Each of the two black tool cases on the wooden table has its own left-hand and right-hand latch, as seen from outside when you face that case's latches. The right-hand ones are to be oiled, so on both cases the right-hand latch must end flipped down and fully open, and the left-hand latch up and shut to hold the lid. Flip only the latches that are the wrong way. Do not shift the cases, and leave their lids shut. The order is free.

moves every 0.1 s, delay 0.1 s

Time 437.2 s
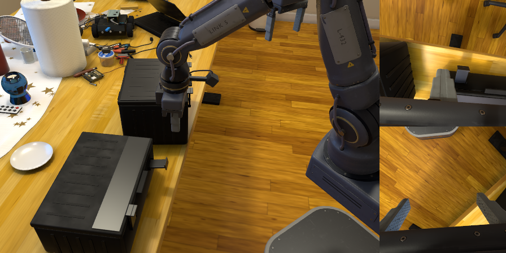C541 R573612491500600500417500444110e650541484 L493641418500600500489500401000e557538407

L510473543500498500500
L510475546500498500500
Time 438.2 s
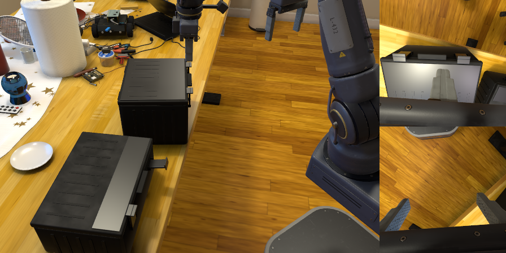C541 R573612491500600500417500444110e650541484 L502620470500600500498500400000e565542428

L500514544500498500500
L498518535500498500500
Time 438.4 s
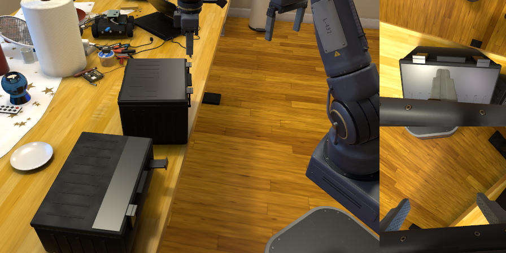C541 R573612491500600500417500444110e650541484 L502622481500600500499500400000e564546436

L498518525501498501500
L499510511501499501500
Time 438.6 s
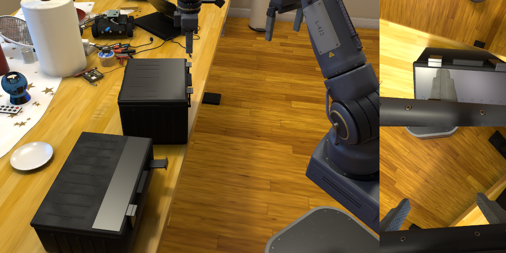C541 R573612492500600500417500444110e650541484 L502626490500600499501499400000e562552442

L501503503
hold
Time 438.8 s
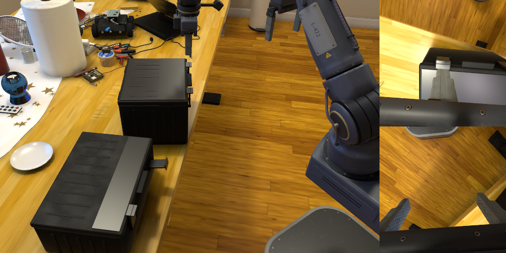C541 R573612491500600500417500444110e650541484 L501629493500600500502500400000e561555444

hold
hold
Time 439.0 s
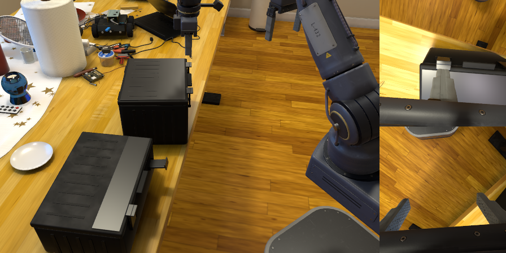C541 R573612491500600500417500444110e650541484 L501629493500600500502500400000e561555444

hold
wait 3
L497510498
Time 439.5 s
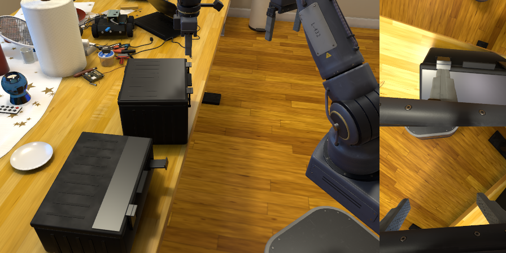C541 R573612491500600500417500444110e650541484 L501629493500600500502500400000e561554444

L494520497
L494521497
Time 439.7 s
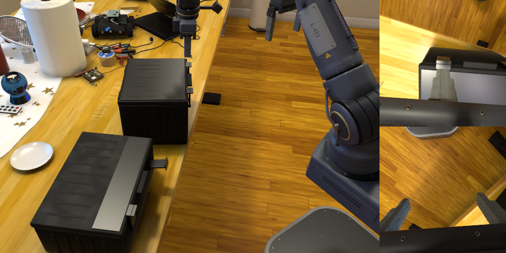C541 R573612491500600500417500444110e650541484 L500632492500600500502500400000e561555444

L498516499
L503508499
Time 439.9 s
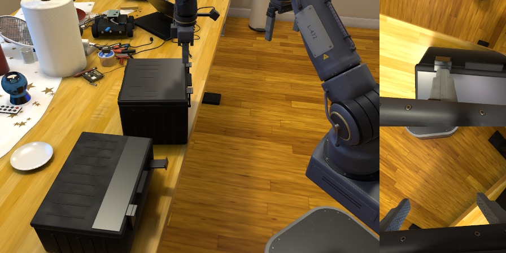C541 R573612491500600500417500444110e650541484 L499637492500600500502500400000e559557445

L509502500
L516501500
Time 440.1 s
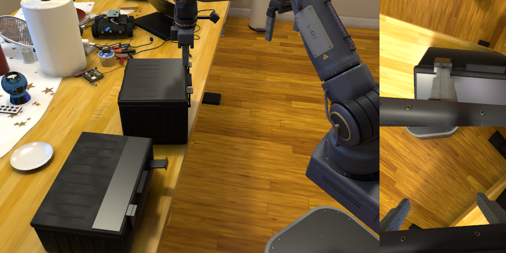C541 R573612491500600500417500444110e650541484 L499638492499600500502500400000e559557445

L520502500
L521504500
